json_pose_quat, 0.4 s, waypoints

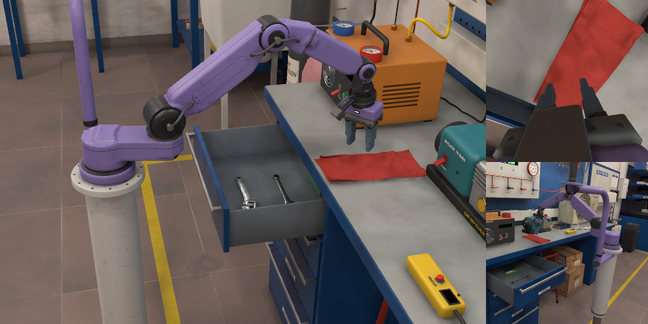R 640 55 307, 12 8 -99, 61 -79 1, 45. Camera 0 -1280 1136, 20 83 -53, 97 -23 1
{"arm": {"position": [0.640, 0.055, 0.307], "rotation": [0.020, -0.944, -0.323, -0.069], "gripper": 0.045}}

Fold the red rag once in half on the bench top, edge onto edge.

{"arm": {"position": [0.580, 0.045, 0.308], "rotation": [0.005, -0.794, -0.607, -0.016]}}
